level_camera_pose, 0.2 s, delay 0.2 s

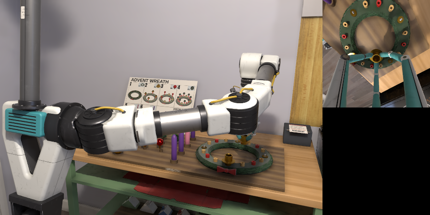R 329 403 1062, -1 100 0, 100 1 0, 23, tips 0 -18 198, 16 9 199, -14 9 198. Base. Camera 1371, 0 25 97, 100 1 0
R582601516499600500600501500023t500500500i500500500m500500500 B500500500

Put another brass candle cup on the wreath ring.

R603608513500600500594500533008t500512496i483488493m515490494
